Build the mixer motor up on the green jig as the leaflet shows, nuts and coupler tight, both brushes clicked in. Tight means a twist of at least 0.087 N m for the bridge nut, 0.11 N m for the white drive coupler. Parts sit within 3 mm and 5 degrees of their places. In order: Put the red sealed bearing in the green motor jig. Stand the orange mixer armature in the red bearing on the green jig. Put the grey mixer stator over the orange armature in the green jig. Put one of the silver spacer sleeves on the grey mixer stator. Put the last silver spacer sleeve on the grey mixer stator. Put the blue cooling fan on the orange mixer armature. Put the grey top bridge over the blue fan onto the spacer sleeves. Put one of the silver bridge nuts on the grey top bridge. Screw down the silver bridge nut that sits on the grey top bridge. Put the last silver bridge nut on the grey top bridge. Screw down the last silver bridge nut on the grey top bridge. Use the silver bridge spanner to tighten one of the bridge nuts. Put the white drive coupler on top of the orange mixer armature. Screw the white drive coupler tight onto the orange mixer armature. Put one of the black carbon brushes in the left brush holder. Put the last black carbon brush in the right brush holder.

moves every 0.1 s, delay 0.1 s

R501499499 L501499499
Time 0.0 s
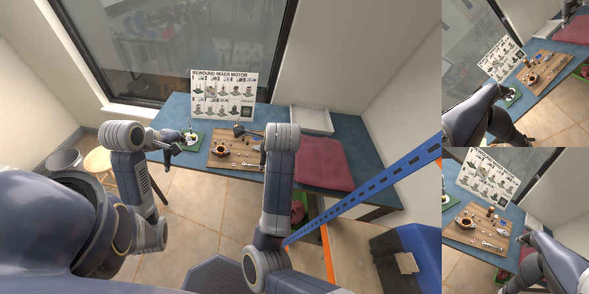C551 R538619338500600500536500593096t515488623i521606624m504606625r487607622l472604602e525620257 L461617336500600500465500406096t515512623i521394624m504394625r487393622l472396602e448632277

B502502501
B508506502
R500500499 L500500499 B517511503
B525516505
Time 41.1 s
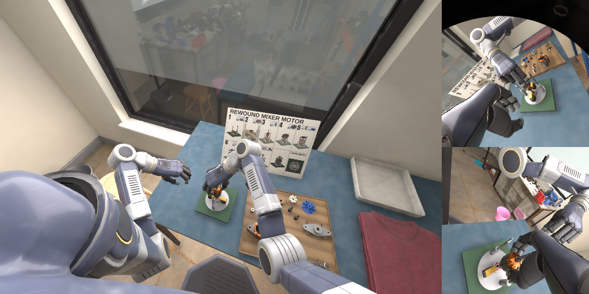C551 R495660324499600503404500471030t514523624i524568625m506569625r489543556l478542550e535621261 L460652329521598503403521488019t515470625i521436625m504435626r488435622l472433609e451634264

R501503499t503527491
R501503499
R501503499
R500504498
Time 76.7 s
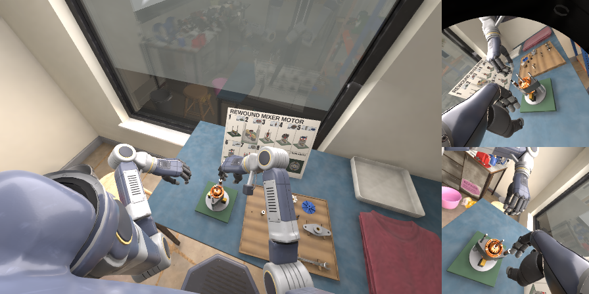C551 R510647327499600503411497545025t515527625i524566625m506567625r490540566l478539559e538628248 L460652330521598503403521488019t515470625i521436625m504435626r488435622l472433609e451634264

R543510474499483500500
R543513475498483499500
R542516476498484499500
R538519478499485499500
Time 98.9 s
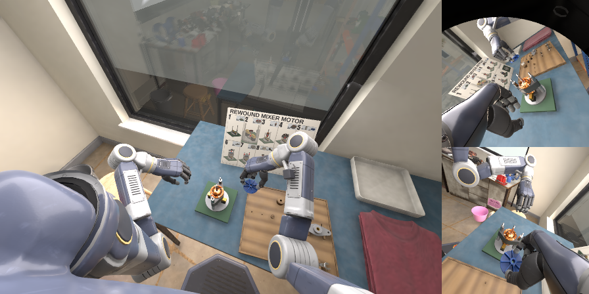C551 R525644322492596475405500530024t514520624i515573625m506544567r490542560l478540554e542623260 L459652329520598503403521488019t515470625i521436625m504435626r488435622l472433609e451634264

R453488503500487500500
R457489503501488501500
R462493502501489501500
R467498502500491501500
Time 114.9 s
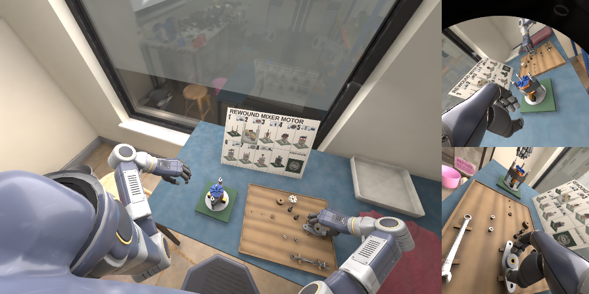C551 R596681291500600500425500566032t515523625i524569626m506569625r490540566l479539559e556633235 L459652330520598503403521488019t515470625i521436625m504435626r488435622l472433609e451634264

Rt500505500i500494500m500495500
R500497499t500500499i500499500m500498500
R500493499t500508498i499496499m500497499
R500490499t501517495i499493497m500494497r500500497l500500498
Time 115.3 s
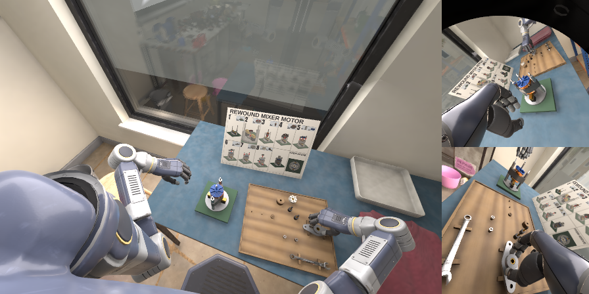C551 R596680291500600500425500566028t515523625i524566626m506566626r490540566l479539559e556633235 L459652330520598503403521488019t515470625i521436625m504435626r488435622l472433609e451634264

R499489500t502524493i498489496m499491496
R495488501500498500500l501500497
R490487502500495500500r500500497l501501497
R483486503500491500500t502521494
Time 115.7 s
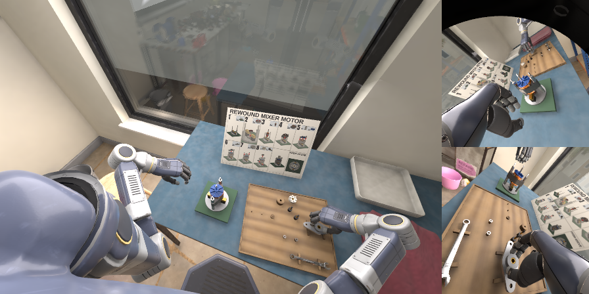C551 R595675291500600500423500564024t515526624i524566625m505565625r491540563l479539557e556633235 L459652330520598503403521488019t515470625i521436625m504435626r488435622l472433609e451634264

R476484505500489500500i499489497m500491496r500500497l500500498
R468482508500487500500r500500497l500500498
R463480511500485500500
R459481512500483500500r499501497l500501498
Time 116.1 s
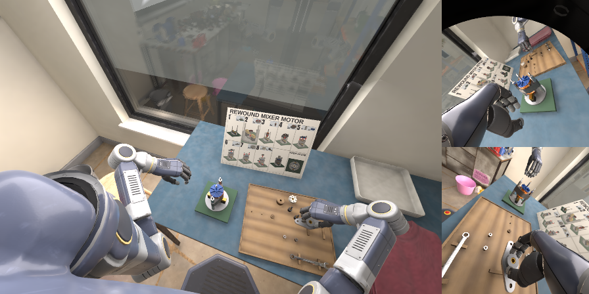C551 R583668295501600500413501549024t515527624i524566625m505565625r491540559l479539554e555633235 L459652330520598503403521488019t515470625i521436625m504435626r488435622l472433609e451634264

R457482513500483501500
R457482513500483501500
R457482513500482500500r500501499l500501499
R457483513500483500500
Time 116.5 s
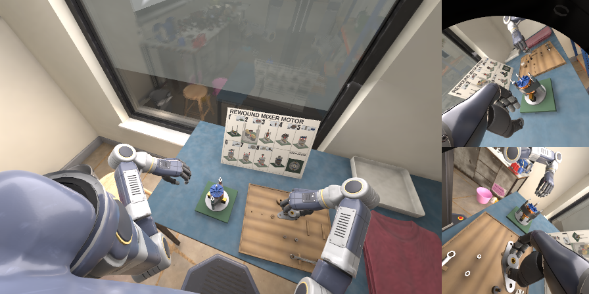C551 R564660301501600500403501524024t515527624i524566625m505565625r490541557l479540552e554633237 L459652330520598503403521488019t515470625i521436625m504435626r488435622l472433609e451634264

R458484513500483501500
R459485512500483501500r500501499l500501499
R459486511500483501500e505494518
R458486512501483500500e507493521
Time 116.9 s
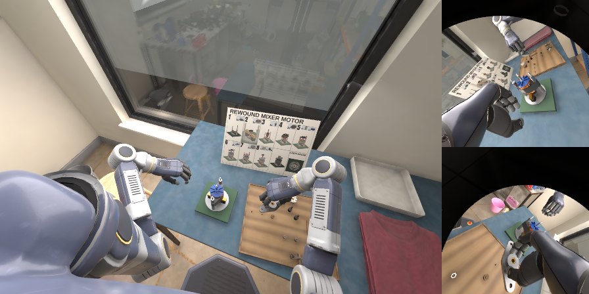C551 R545653307501600500400501497024t515527624i524565625m505565625r490542556l478542551e554631244 L459652330520598503403521488019t515470625i521436625m504435626r488435622l472433609e451634264

R458485513501483500500e502490526
R457485512500483501500
R457486512500483501500
R457487513500483501500
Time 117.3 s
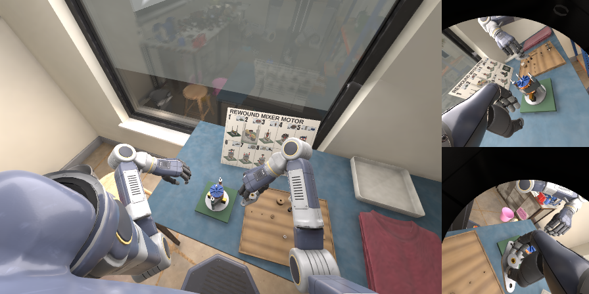C551 R526647313501600500404501471024t515527624i524565625m505565625r490542556l478542551e554627255 L459652330520598503403521488019t515470625i521436625m504435626r488435622l472433609e451634264

R458487514500483500500
R461489513501484500500
R464491511501486501500
R468492508500487501500
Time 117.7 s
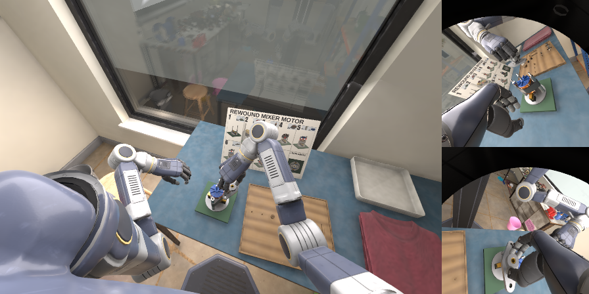C551 R508642320501600500415501447024t515527624i524565625m505565625r490542556l478542551e549618268 L459652329520598503403521488019t515470625i521436625m504435626r488435622l472433609e451634264

R473493507500489501500
R479498505501492500500
R486504503501494500500
R493507501500496501500
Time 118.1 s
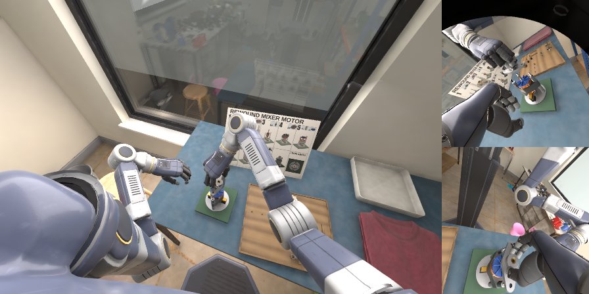C551 R497641324501600500424501435024t515527624i524565625m505565625r490542556l478542551e542610277 L460652329521598503403521488019t515470625i521436625m504435626r488435622l472433609e451634264

R498507499
R501505498501500500500
hold
Rt500520494i498489497m501491497r500501500
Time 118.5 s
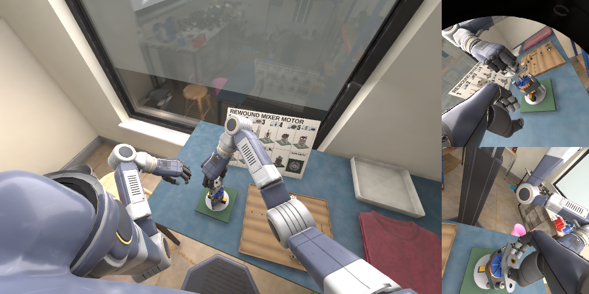C551 R496644324501600500426501433024t515527624i524565625m505565625r490542556l478542551e541609277 L460652329520598503403521488019t515470625i521436625m504435626r488435622l472433609e451634264

R500499499
hold
R500499499499496500500
R501500498498492499500
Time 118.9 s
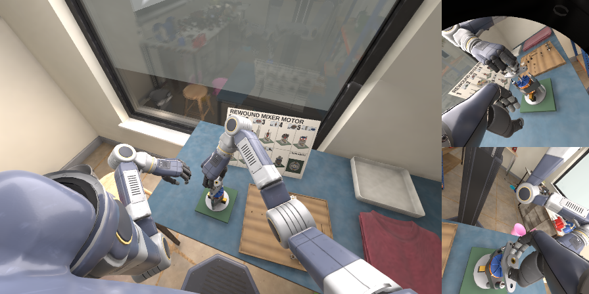C551 R496644324501600500426501432024t514527624i524565625m507566625r490543556l478542551e541609277 L460652329521598503403521488019t515470625i521436625m504435626r488435622l472433609e451634264

R501501498498493499500
R501501498
R500501498t503520494
R500501498
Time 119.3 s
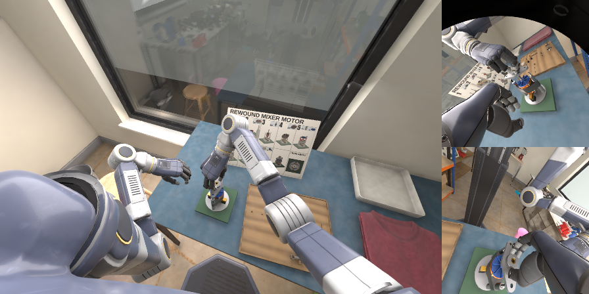C551 R496645324502600498432500427024t514527624i524565625m507566625r490543556l478542551e540606279 L460652329521598503403521488019t515470625i521436625m504435626r488435622l472433609e451634264

R500503499
R501505499
R501505499
R500504498
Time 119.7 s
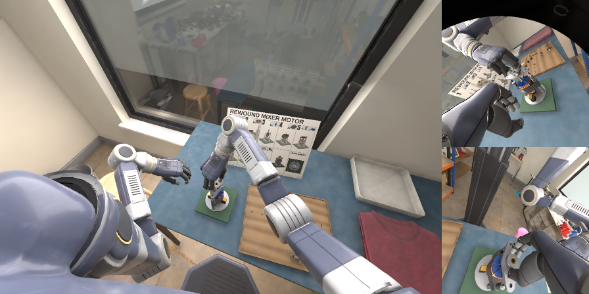C551 R495647324502600498432500427024t515527624i524565625m507566625r490543556l478542551e540606279 L460652329521598503403521488019t515470625i521436625m504435626r488435622l472433609e451634264

R500502498
hold
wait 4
R502499498
hold
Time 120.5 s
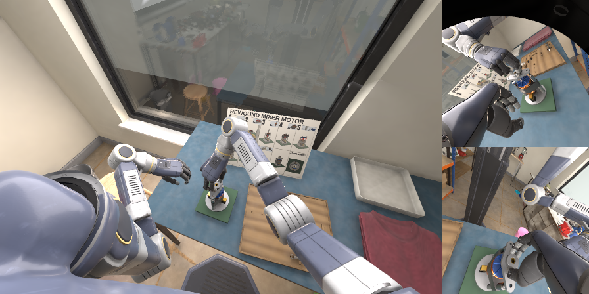C551 R495648324502600498432500427024t515527624i524565625m507566625r490543556l478542551e540607279 L460652329521598503403521488019t515470625i521436625m504435626r488435622l472433609e451634264

hold
hold
hold
R500500499501501502500
R500500499501502502500
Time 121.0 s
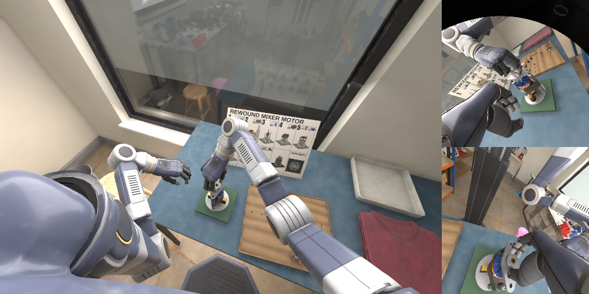C551 R496648324501600498432500427024t515527624i524565625m507566625r490543556l478542551e540607279 L460652329521598503403521488019t515470625i521436625m504435626r488435622l472433609e451634264

hold
R501500499
R500501499
R500501498i497488496
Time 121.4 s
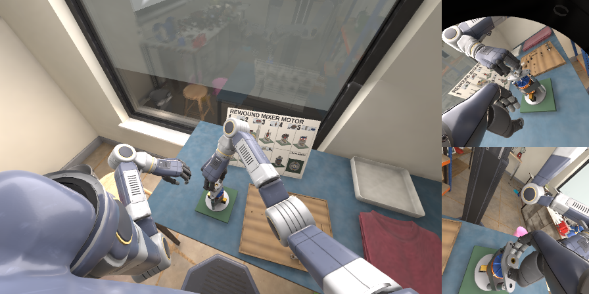C551 R495648324500600499430499428024t515527624i524565625m507566625r490543556l478542551e541608278 L460652329521598503403521488019t515470625i521436625m504435626r488435622l472433609e451634264

R501501498
R502502499
R501503499
R501504499
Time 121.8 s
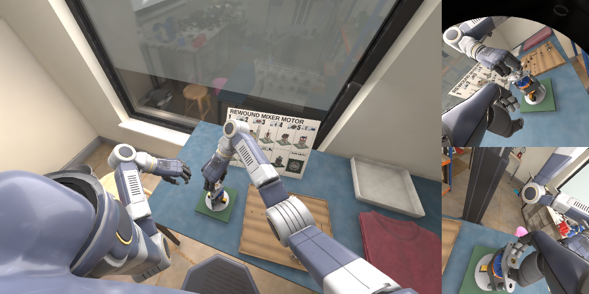C551 R496650324500600499430499428024t515527624i524565625m507565625r490543556l478542551e541608278 L460652329521598503403521488019t515470625i521436625m504435626r488435622l472433609e451634264

R500505498
R500504498
R501503499
R501503499
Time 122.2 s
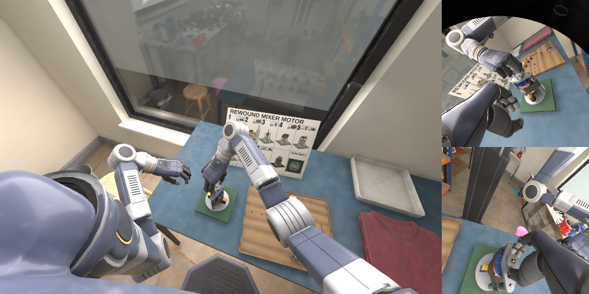C551 R495652324500600499430499428024t515527624i524565625m507565625r490543556l478542551e541608278 L460652329521598503403521488019t515470625i521436625m504435626r488435622l472433609e451634264

R500503499
R500503499
R501502499
R501501498
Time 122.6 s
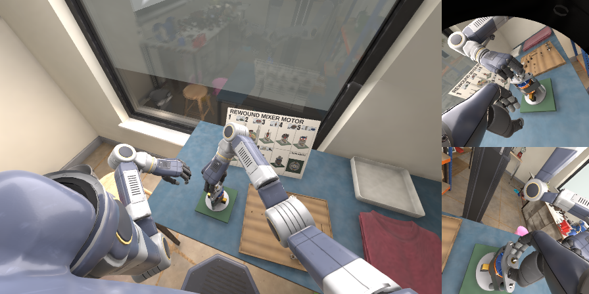C551 R495653324500600499431499428024t515527624i524566625m507565625r490543556l478542551e541608278 L460652329521598503403521488019t515470625i521436625m504435626r488435622l472433609e451634264

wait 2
Rt501512497i499493498m500494498
Rt500502500i500499500m500499500
Rt500499500i500501500m500501500
Rt500498500i500503500m500503500
Rt500497500i500504500m500504500
Rt500497500
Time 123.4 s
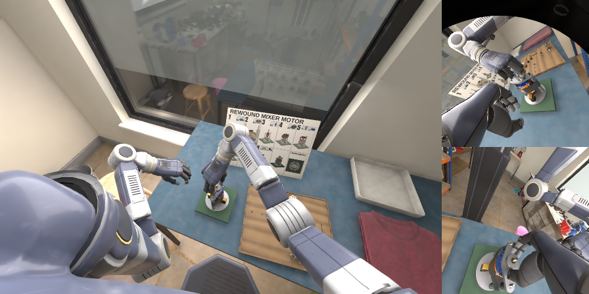C551 R495653324500600499430499428028t515524624i524568625m507568625r490543556l478542551e541609278 L460652329521598503403521488019t515470625i521436625m504435626r488435622l472433609e451634264

Rt500496500m500503500
hold
Rt500497500m500502500
Rt500497500m500501500
R501498499i499501500
R500493498m500499500
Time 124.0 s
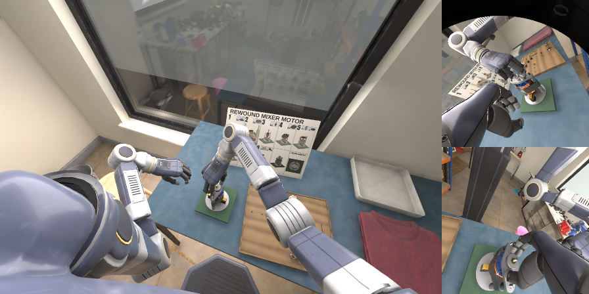C551 R495654324500600499430499428035t515521624i524570625m507571625r490543556l478542551e541609278 L460652329521598503403521488019t515470625i521436625m504435626r488435622l472433609e451634264

R500488498t500501500i500501500m500501500r500499502l500499501
R500486498r500497503l501498503
R503486497501501500500m500501500r500498506l501498506
R509487494500504500500r500500504l500500504
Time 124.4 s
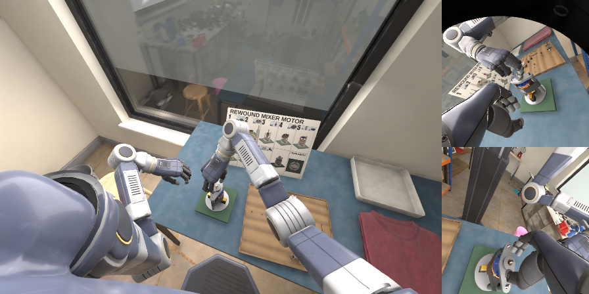C551 R495649324500600499430499428036t515521624i524571625m507572625r490541558l478540553e541608278 L460652329521598503403521488019t515470625i521436625m504435626r488435622l472433609e451634264

R517491489500508500500r500500503l500499503
R526498484500512501500r500500502l500500502
R534505480500514500500
R539508477500516500500r500500502l500500502
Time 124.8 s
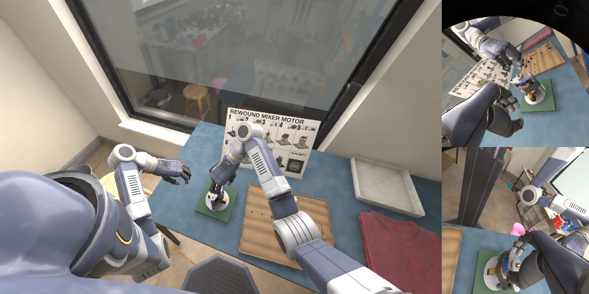C551 R504646318499600499421499439035t515521624i524571625m507572625r490541563l478540557e546615272 L460652329521598503403521488019t515470625i521436625m504435626r488435622l472433609e451634264

R541510475500517500500r500500502
R540512476500517500500
R539513476500517499500r500499502l501499501
R539513476499518499500
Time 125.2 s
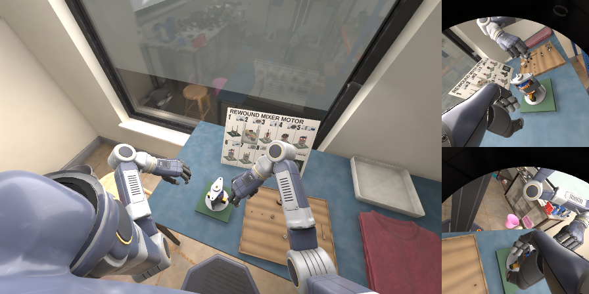C551 R522651308499600500408499462035t515521624i524571625m507572625r490541565l478539559e553627255 L459652329521598503403521488019t515470625i521436625m504435626r488435622l472433609e451634264

R539514476499518500500
R539515477500517500500
R538516477500517499500
R539516477500517499500
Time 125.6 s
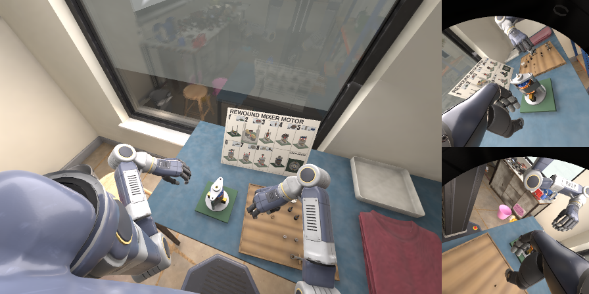C551 R539658298499600500401499489035t515521624i524571625m507572625r490540566l479539559e555632237 L459652330521598503403521488019t515470625i521436625m504435626r488435622l472433609e451634264

R538516478500517500500
R534516479500516500500
R530516481500514499500
R525516485500512499500
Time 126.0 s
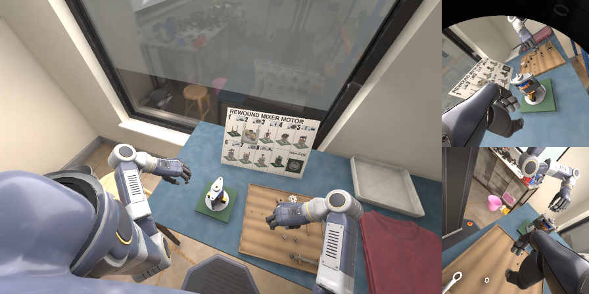C551 R555665288499600500401499515035t515521624i524571625m507572625r490540566l479539559e551634224 L459652330521598503403521488019t515470625i521436625m504435626r488435622l472433609e451634264

R519516488500510499500
R512516492499507500500
R507515495500504500500
R503512498500502499500
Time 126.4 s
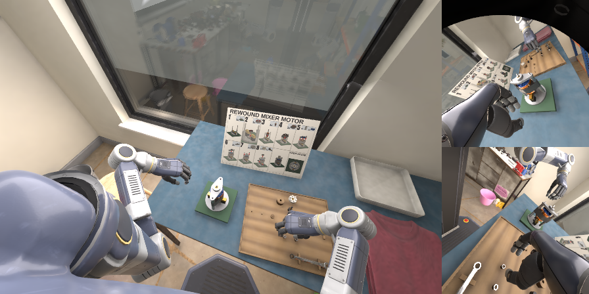C551 R562672284499600500404499528035t515521624i524571625m507572625r490540566l479539559e549634219 L459652330520598503403521488019t515470625i521436625m504435626r488435622l472433609e451634264

R500508499
hold
hold
hold
R500500499
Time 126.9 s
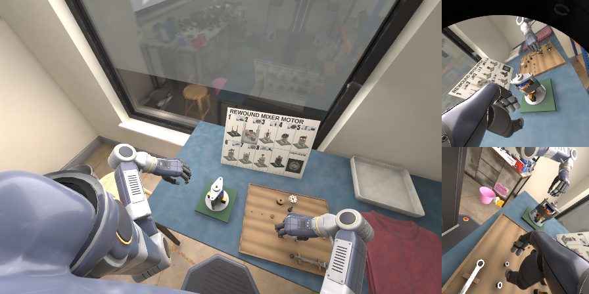C551 R563676284500600500404500529035t515521624i524571625m507572625r490540566l479539559e548634218 L459652330520598503403521488019t515470625i521436625m504435626r488435622l472433609e451634264

Ri500501500
Rt500498501i500504501m499498499
Rt499489502i498514502m499485490
Rt500479502i495523501m499476474
Rt500473499i495527498m500475459
Rt500477497i494520497m501486461
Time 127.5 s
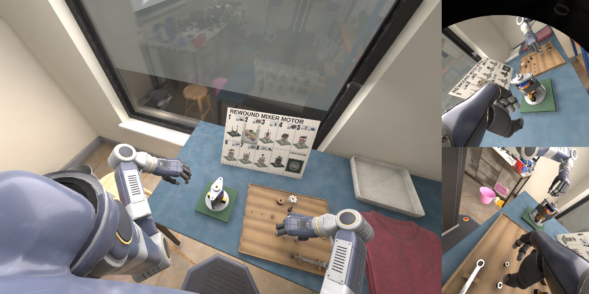C551 R563676284500600500404500529049t515507626i521589627m504552607r490540566l479539559e548634218 L459652330520598503403521488019t515470625i521436625m504435626r488435622l472433609e451634264

Rt500486497i495512497m501496476
Rt500493498m500499490
Rm500500497
Rt500506501i500498501
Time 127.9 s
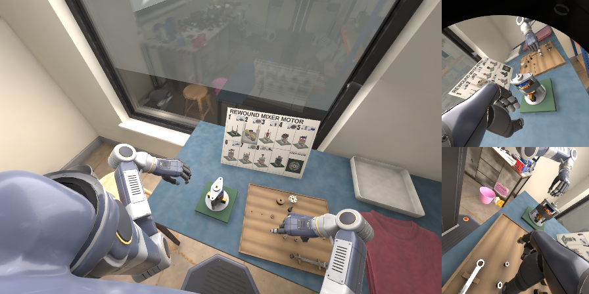C551 R563676284500600500404500529071t515488623i515605624m506543575r490540566l479539559e548634218 L459652330520598503403521488019t515470625i521436625m504435626r488435622l472433609e451634264

R500502500t500515501i500490501
R499506501t500516501i500488501
R500507501t500513500i500487500
R501507501t500513500i500488500
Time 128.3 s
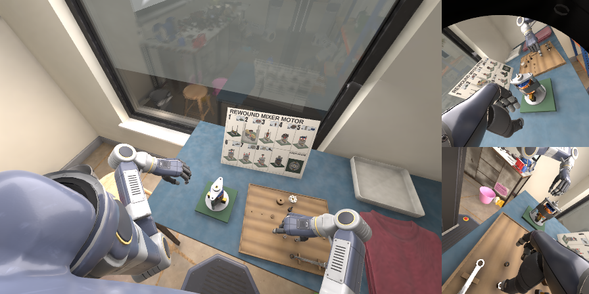C551 R562677284500600500404500529051t515503624i515594625m506544575r490540566l479539559e548634218 L459652330520598503403521488019t515470625i521436625m504435626r488435622l472433609e451634264

R500507500500500501500t500514500i500487500
R499507500t500515500i500487500
R500509500t500512500i500488500
R500510499t500509500i500488500
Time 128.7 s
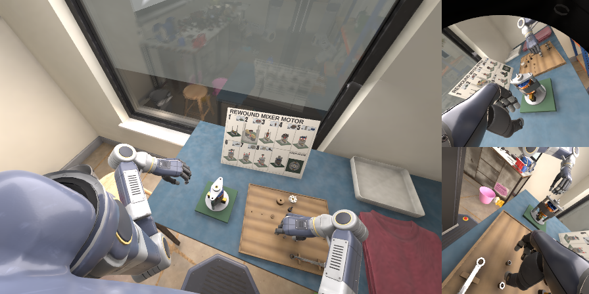C551 R562681285499600500404499529027t515519624i515579625m506544575r490540566l479539559e548634218 L459652330520598503403521488019t515470625i521436625m504435626r488435622l472433609e451634264

R500509499t500507500i500489500
R500507499t500502499i500495499m500500499
R500504500t500499500i500499500m500500499
Rt500501500i500498500
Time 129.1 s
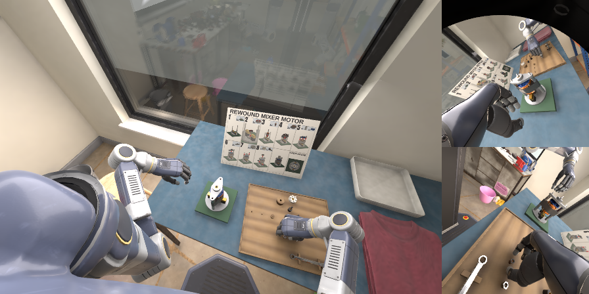C551 R562685285499600500404499529015t515526624i515568625m506543574r490540566l479539559e548634218 L459652330520598503403521488019t515470625i521436625m504435626r488435622l472433609e451634264

Rt501510498i501490498m500500498r500501498l500501498
Rt500503500i500497500m500500501r500501500l500501500
Rt501506499i501494499m500501500r500500499
R500500498500499499500t499497501i499503501m500500502r500500501l500500501
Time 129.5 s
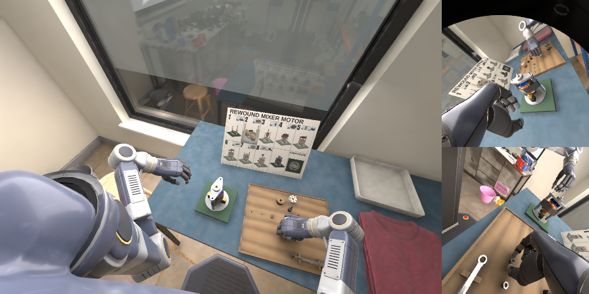C551 R562685285499600500404499529008t515531623i516563624m506543573r490541565l479539559e548634218 L459652330520598503403521488019t515470625i521436625m504435626r488435622l472433609e451634264

Rt500506499i500495499m500500499r500500499l500500499
R500500498t500497501i499504501m500500501r500500501l500499500
Rt500497501
Rl500500501
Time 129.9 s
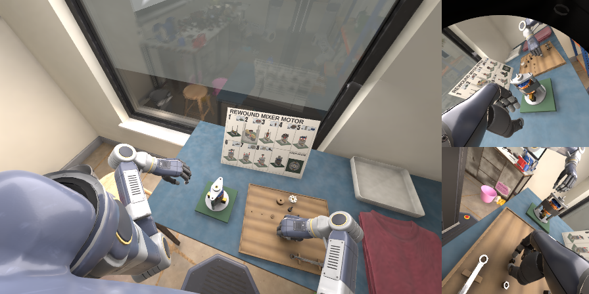C551 R562685285500600500404500528007t515532624i516563625m506544574r491540565l479539559e548634218 L459652330520598503403521488019t515470625i521436625m504435626r488435622l472433609e451634264

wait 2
R500499499
Rt500506500i500495500
hold
Rt500506500i500495500
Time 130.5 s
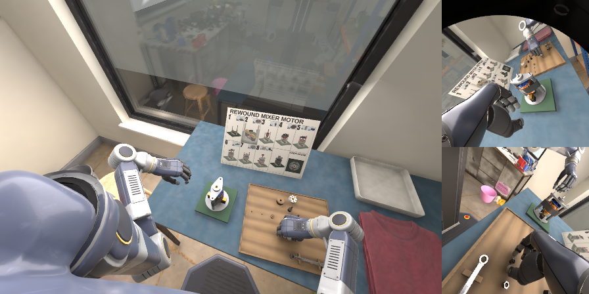C551 R563685285500600500404500528009t515530625i515564626m506544574r490540566l479539560e548634218 L459652330520598503403521488019t515470625i521436625m504435626r488435622l472433609e451634264

Rt500505500i501495500
Rt500505500i501495500
Rt500505500i501495500
Rt500501499i500498499
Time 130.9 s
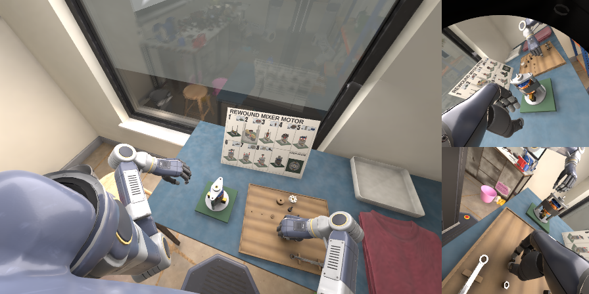C551 R563685284500600500404500528000t515536625i516559626m506544574r490540566l479539560e548634218 L459652330520598503403521488019t515470625i521436625m504435626r488435622l472433609e451634264

Rt500505498i500495498m500500499r500500499l500500499
Rt501508497i501493497m500500497r500500497l500500497
hold
R500498499m500500497r500500497
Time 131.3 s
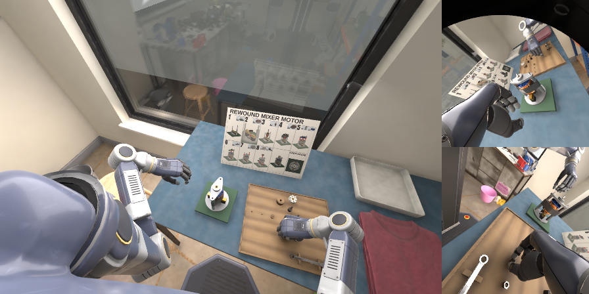C551 R563685284500600500404500528000t515536624i516557625m506544573r491540564l479539558e548634218 L459652330520598503403521488019t515470625i521436625m504435626r488435622l472433609e451634264

R500494499m500500497r500500497l501501498
R500491499m500500497l501501498
R499490500m500500497r499500497l501501498
R497489502m500500497r499500497l500500498
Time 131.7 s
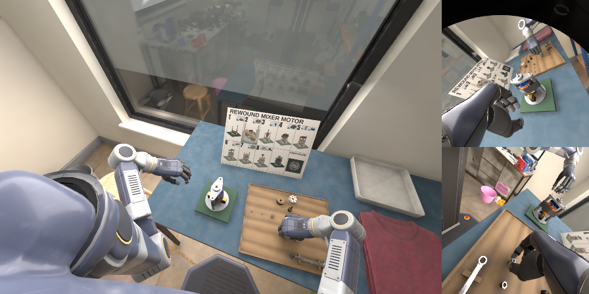C551 R563682284500600500404500528000t515537624i516557625m506544569r491540561l479540555e548634218 L459652330520598503403521488019t515470625i521436625m504435626r488435622l472433609e451634264

R492486505500499500500
R486483509m500500497r500501498l500500498
R480482514500498500500
R474480519
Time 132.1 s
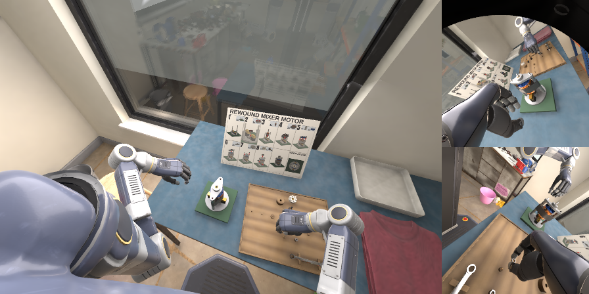C551 R558676288500600500404500527000t515537624i516557625m506544566r490541558l479540553e549634219 L459652330520598503403521488019t515470625i521436625m504435626r488435622l472433609e451634264

R469478523501498500500
R466478526501497500500m500500499r500501499l500501499
R466478527500497501500
R465479527500497501500
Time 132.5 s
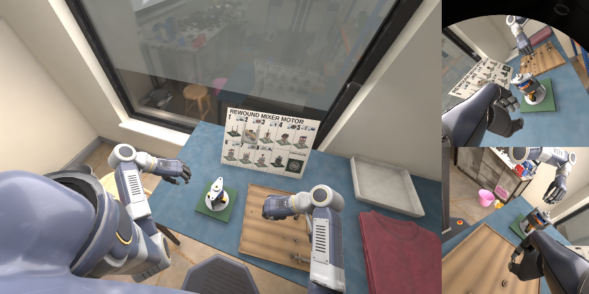C551 R544666299501600500403501523000t515537624i516557625m506544565r490542558l478541552e552634225 L459652330520598503403521488019t515470625i521436625m504435626r488435622l472433609e451634264

R464480527500497500500
R464480527500497500500
R464480527501498501500
R463480527501498501500
